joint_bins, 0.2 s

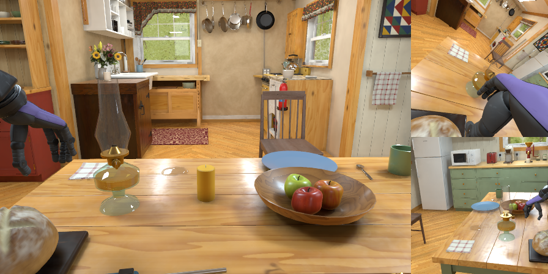R joints 96 7 89 -82 -54 9, 149 -382 190, -1 -1 -100, 93 -36 0, 60, tips 15 9 122, 21 83 123, 4 84 123, -12 85 120, -28 86 105. Torso joints 568. Base. Camera -405 -712 390, 97 -1 -26, -1 -100 -1

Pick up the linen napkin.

107 113 159 133 121 155 159 128 129 128 128 128 128 128 128 128 128 128 128 128 128 128 128 128 128 128
